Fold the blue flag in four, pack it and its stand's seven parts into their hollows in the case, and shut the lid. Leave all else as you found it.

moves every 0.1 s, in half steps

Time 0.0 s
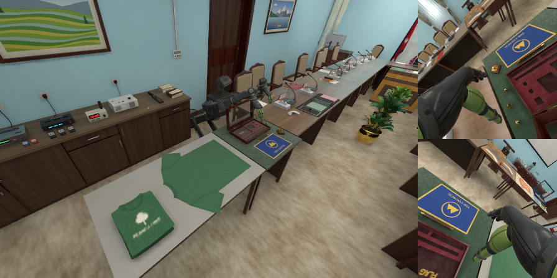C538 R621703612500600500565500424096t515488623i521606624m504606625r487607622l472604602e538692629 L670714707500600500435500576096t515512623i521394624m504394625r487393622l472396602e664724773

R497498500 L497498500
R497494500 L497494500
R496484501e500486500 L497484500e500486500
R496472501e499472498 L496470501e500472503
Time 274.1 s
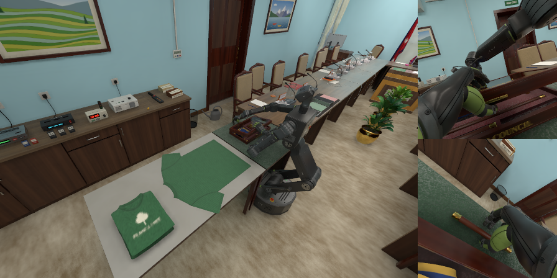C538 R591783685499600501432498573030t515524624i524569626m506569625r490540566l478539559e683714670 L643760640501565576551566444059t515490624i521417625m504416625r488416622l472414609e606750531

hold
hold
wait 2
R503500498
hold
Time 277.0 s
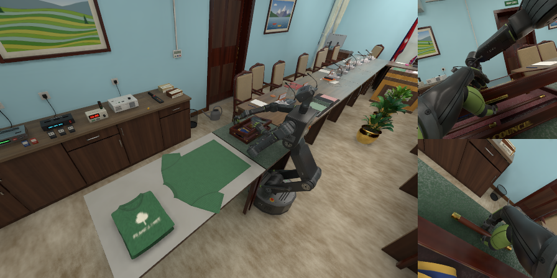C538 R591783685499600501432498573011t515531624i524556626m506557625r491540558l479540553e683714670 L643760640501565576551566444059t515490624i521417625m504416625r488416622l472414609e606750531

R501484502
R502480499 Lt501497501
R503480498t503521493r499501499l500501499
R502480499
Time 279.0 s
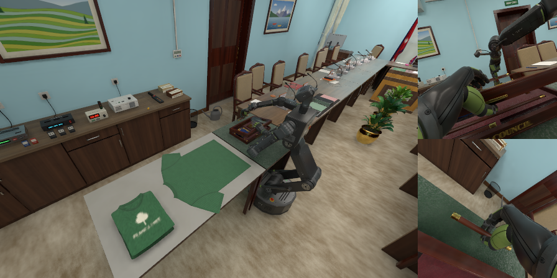C538 R616770709499600501433499574011t515531624i524556626m506557625r490543556l478542551e708705688 L643760640501565576550566444059t515490625i521417625m504416625r488416622l472414609e606750531

R559496550
R559498548
R559498548499502498500 Lt501497500
R561496549t504521493m499490495
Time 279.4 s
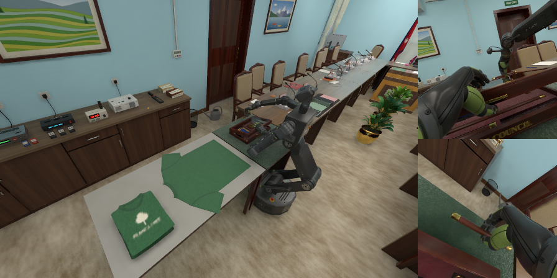C538 R629770720500600501433499574011t515531624i524556626m506557625r490543556l478542551e720704692 L643760640501565576550566444059t515491625i521417625m504416625r488416622l472414609e606750531

R559494550
R558496549
R558496549 Lt501497499
R558496549499502498500
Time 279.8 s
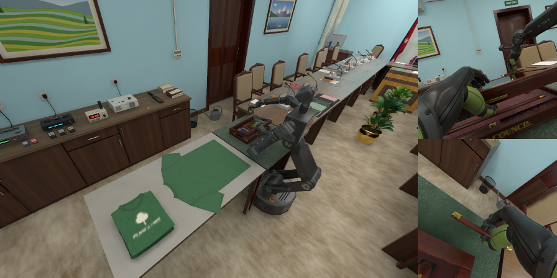C538 R641770731500600501433499574011t515531624i524557626m506557625r490543556l478542551e730703693 L643760640501565576550566444058t515490624i521417625m504416625r488416622l472414609e606750531

R561494546 L498492501
R563492540 L497482500499500498500
R569494530497500500500 L494470502498500497500
R573494520 L491460505496500495500t501498501
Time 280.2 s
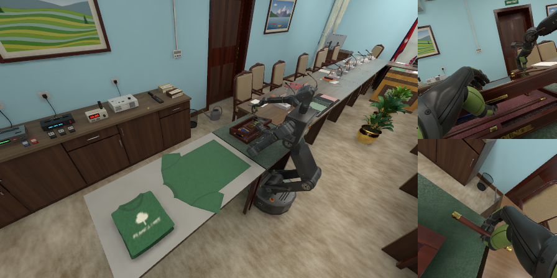C538 R656769740501600499434501575011t515531624i524557626m506557625r490543556l478542551e740702693 L643757640501565576551565443058t515490624i521417625m504416625r488416622l472414609e604749532

R576494510498500497500 L487448510492500493500
R576494500 L484442515490500490500e469466539
R571494488498500497500 L479440519489500489500e466458544
R570494476495500496500 L477442523487502487500t500496500e467456543
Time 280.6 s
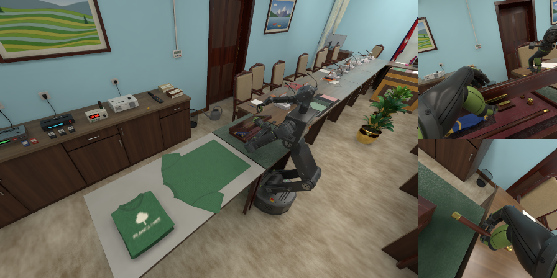C538 R672769741502600498434503575011t515531624i524557626m506557625r490543556l478542551e754700691 L639746644506570571555557439059t515491625i521417625m504416625r488416622l472414609e599743539

R564494461495500496500 L474446525487502487500e470454540
R558492450496500495500 L471446525487500487500e472452539
R554492446496500495500i497488495 L471450528487500487500e475450540
R553492444494500495500 L470452530486500488500
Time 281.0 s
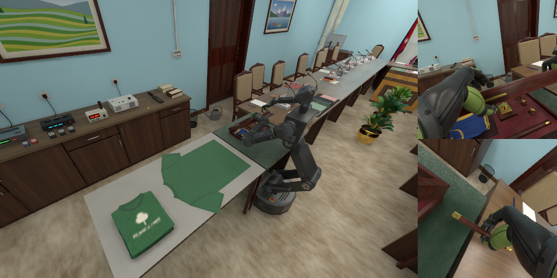C538 R685768731505600494434508575011t515531624i524557626m506557625r490543556l478542551e767698687 L634735650514576564560545434058t515490624i521417625m504416625r488416622l472414609e593732547

R552494443494500495500 L468454530486500488500
R553496441495500496500 L466456531487500487500
R552496443495500496500 L470464530489500489500
R549496439494500495500 L474470528488500491500
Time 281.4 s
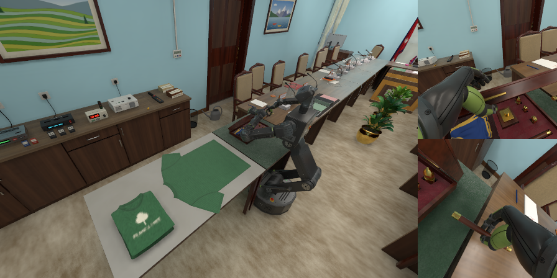C538 R697767719508599491434512574011t515531624i524556626m506557625r490543556l478542551e779696681 L627727657521580556563533430058t515489625i521417625m504416625r488416622l472414609e589723554

R537496434494500495500 L482478519492500493500t501498500
R524498429495500494500 L487486510
R507498424495502494500 L492492503499498498500
R493498422495504494500
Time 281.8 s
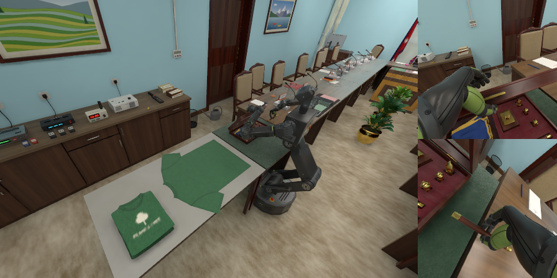C538 R703767704512598487436518574011t515531624i524556626m506557625r490543556l478542551e785695676 L625724660524582553564527429058t515489625i521417625m504416625r488416622l472414609e589720557

R481498426 L500498497500500500500t501499500
R474498430496502498500
R463500435
R452500438499500498500e451508535
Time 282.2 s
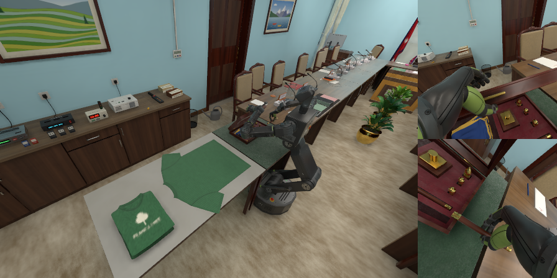C538 R697767689513598484437521575011t515531624i524556626m506557625r490543556l478542551e781696680 L625724660524582553564527429058t515489625i521417625m504416625r488416622l472414609e589720557

R448500439
R446498443
R445502441
R443502443 Lt500500499
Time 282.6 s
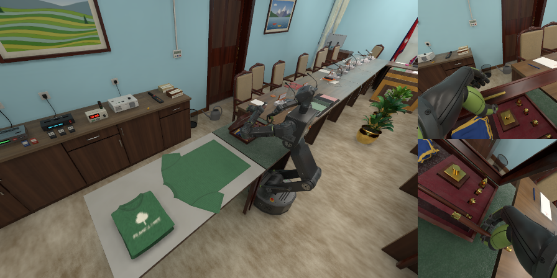C538 R685768676514598484437521575011t515531624i524556626m506557625r490543556l478542551e766699687 L625724660524582553564527429058t516489625i521417625m504416625r488416622l472414609e589720557

R443502445t502521493m500491496
R444504447
R444508447 Lt499500500
R447514450
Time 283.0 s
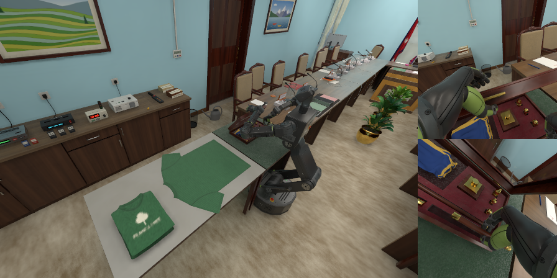C538 R673769665514598484437521575011t515531624i524556626m506557625r490543556l478542551e747704692 L625724660524582553564527429059t515490624i521417625m504416625r488416622l472414609e589720558

R454518457
R462522464 Lt500499501
R477520477 Lt500498501
R491516489
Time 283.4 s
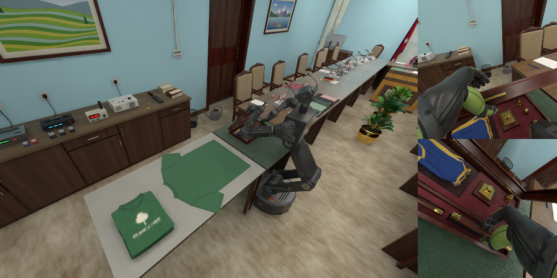C538 R664774658514598484437521575011t515531624i524556626m506557625r490543556l478542551e734709692 L624724660524582553564527429060t515491625i521417625m504416625r488416622l472414609e589720558

R499508496
hold
R500498500 Lt500498500
hold
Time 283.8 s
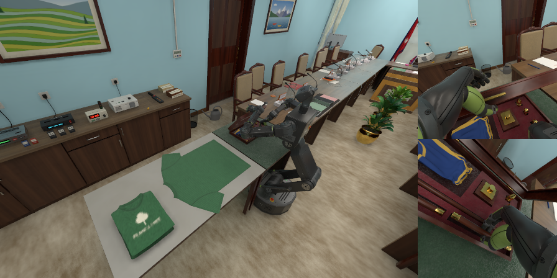C538 R664776657514598484437521575011t515531624i524556626m506557625r490543556l478542551e734710692 L625724660524582553564527429059t515490625i521417625m504416625r488416622l472414609e589720557

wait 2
Lt501497500
R500498497
R499500496500498500500 Lt501497499
hold
R498502497500498500500
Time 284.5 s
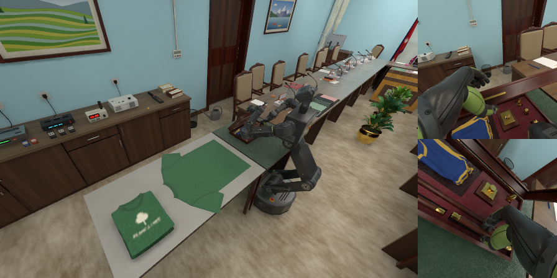C538 R664776657514598484437521574011t515531624i524556626m506557625r490543556l478542551e734710692 L624724660524582553564527429058t515489624i521417625m504416625r488416622l472414609e589720557

R496504495
R498504497 Lt500499500
R499502498
R500502497
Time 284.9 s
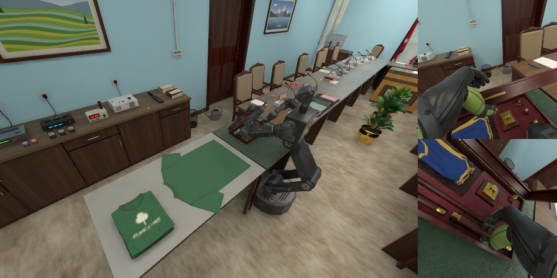C538 R663777657514598484436521574011t515531624i524556626m506557625r490543556l478542551e733711692 L624724660524582553564527429058t515489624i521417625m504416625r488416622l472414609e589720558

hold
Lt500499501
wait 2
Rt501511497i499494498m500495498 Lt500499500
R500498500t499500500i500499500m500499500
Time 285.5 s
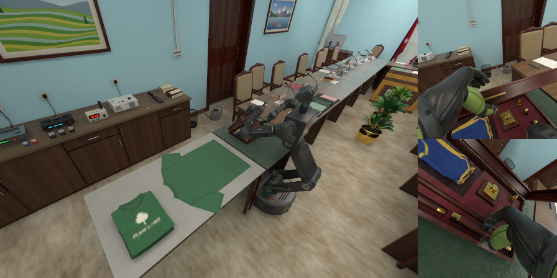C538 R663778657514598484436521574012t515530625i524557626m507557625r490543556l478542551e733711692 L625724660524582553564527429058t515490625i521417625m504416625r488416622l472414609e589720558

R498496501t500498500i500502500m500502500
Rt500497500i500504500m500504500
R500496500t500495499i500510499m500509499r500499502l500499501
Rt500497500m500508500r500497503l501497503
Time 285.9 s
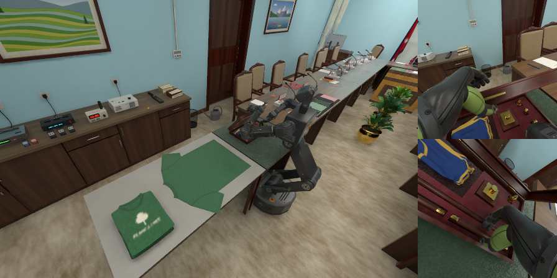C538 R663777657514598484436521574023t515526624i524564625m507564625r490542557l478541552e733711692 L624724660524582553564527429058t515490625i521417625m504416625r488416622l472414609e589720558

Rt501500500i499505500m500505500r500499505l501498505
Rt500501500m500501500r500499504l500499503
Rl500500502
R502490499t500501500r500500502l500501503e497488502
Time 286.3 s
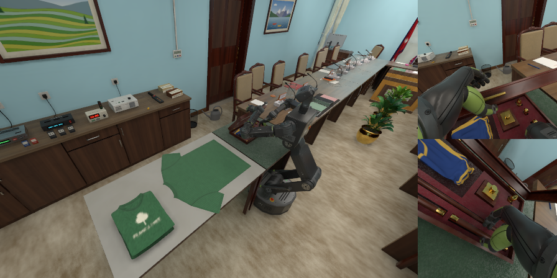C538 R663777657514598484436521574025t515527624i523567625m507567625r490541561l478539556e733711692 L625724660524582553564527429058t515490625i521417625m504416625r488416622l472414609e589720558

R502480499r500500502
R501464502r500500502l500500502 Lt500500499
R508452507r500500502l500500501
R524454525r500500502
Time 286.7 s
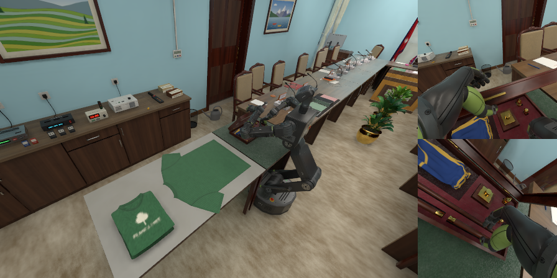C538 R664769659514598484436521574024t515527624i523567625m507567625r490541564l478540558e734706693 L624724660524582553564527429059t515490624i521417625m504416625r488416622l472414609e589720558

R542466538r500500502l501500501 Lt500499500
R551476544
R554482547
R555486549
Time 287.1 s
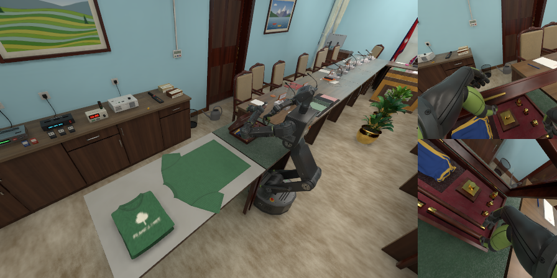C538 R675764669514598484436521574024t515527624i523567625m507567625r490541566l479540559e751701692 L625724660524582553564527429059t515490624i521417625m504416625r488416622l472414609e589720558

R554488547
R551486547
R551484549501498502500 Lt501498501
R546486553504498502500
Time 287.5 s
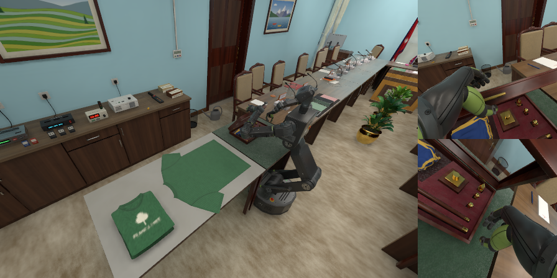C538 R687762680513598485435520574024t515527624i523567625m507567625r490541566l479540559e769698686 L625724660524582553564527429059t515490624i521417625m504416625r488416622l472414609e589720557

R540486555505500504500
R535488556505500504500
R535490559505500506500
R535492562505500506500
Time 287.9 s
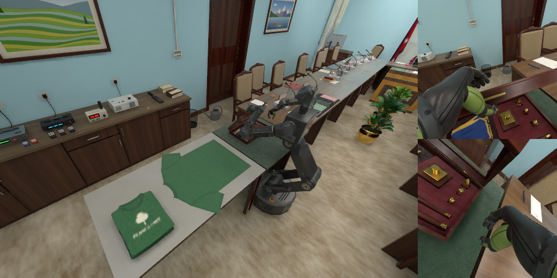C538 R695760694510599488435515574024t515527624i523567625m507567625r490541566l479540559e781695680 L625724660524582553564527429059t515490625i521417625m504416625r488416622l472414609e589720557

R534490564508500507500
R530488562510500507500
R525486562510500507500
R518488559509500508500 Lt500498499
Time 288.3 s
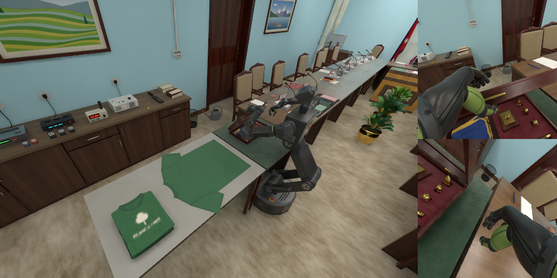C538 R701758708505600495434507575024t515527624i523567625m507567625r490541566l479540559e788694674 L625724660524582553564527429059t515490625i521417625m504416625r488416622l472414609e589720557

R512490551509500508500
R505492536508500507500
R501494522506500505500
Lt500498500
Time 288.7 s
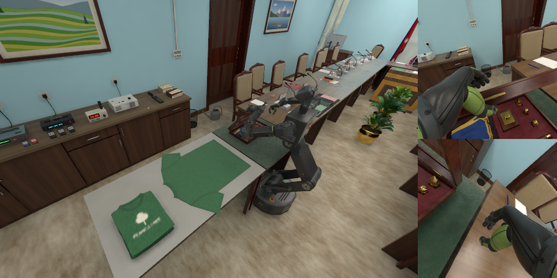C538 R702757716500600500434500575024t515527624i523567625m507567625r490541566l479540559e789693673 L625724660524582553564527429059t515490624i521417625m504416625r488416622l472414609e589720557

hold
hold
hold
hold
R499498496 Lt500498501
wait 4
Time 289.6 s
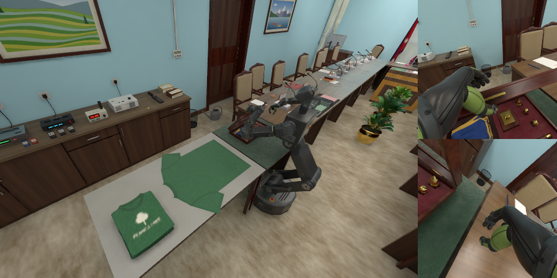C538 R702757716500600500434500575024t515527624i523567625m507567625r490541566l479540559e789693673 L625724660524582553564527429058t515490625i521417625m504416625r488416622l472414609e589720557

L504502495501500502500t500506500i500493500m500494500r500493500l501496500
L507506490505500504500t500508500
L514514482508500507500t500507499m500495500
L522522476509500508500t500504499l499498499e505522481
